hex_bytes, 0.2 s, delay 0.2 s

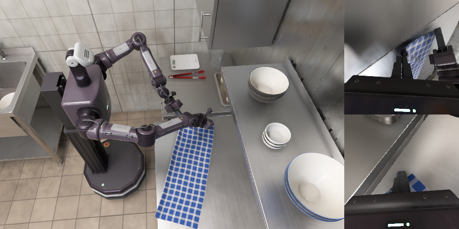R 233 1305 889, 53 72 45, 65 0 -76, 0. L 43 1284 909, 56 72 -42, 72 -67 -18, 2. Camera 2172, -1 81 59, 100 2 0

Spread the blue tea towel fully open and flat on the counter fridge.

800800800800800800FF87E57CB7E9800800800FFF
